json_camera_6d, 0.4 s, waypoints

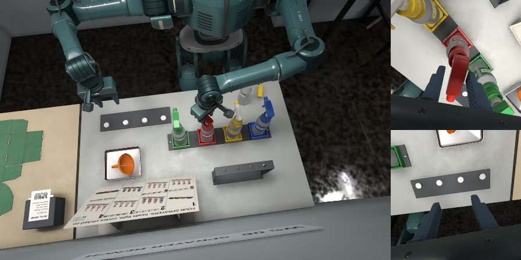R -316 -101 834, 2 34 94, -98 20 -6, 50. L 40 -50 866, 1 34 94, -74 64 -22, 36. Base. Camera 1021, -1 -34 -94
{"right": {"position": [-0.316, -0.101, 0.834], "rotation": [0.208, 0.919, -0.336, -0.978, 0.201, -0.056], "gripper": 0.050}, "left": {"position": [0.040, -0.050, 0.866], "rotation": [0.675, 0.690, -0.263, -0.738, 0.637, -0.223], "gripper": 0.036}, "base": [0.000, 0.000, 0.000]}

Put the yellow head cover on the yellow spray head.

{"right": {"position": [-0.316, -0.101, 0.834], "rotation": [0.213, 0.918, -0.333, -0.977, 0.206, -0.056], "gripper": 0.050}, "left": {"position": [0.040, -0.052, 0.863], "rotation": [0.674, 0.690, -0.263, -0.738, 0.637, -0.221], "gripper": 0.036}, "base": [0.000, 0.000, 0.000]}
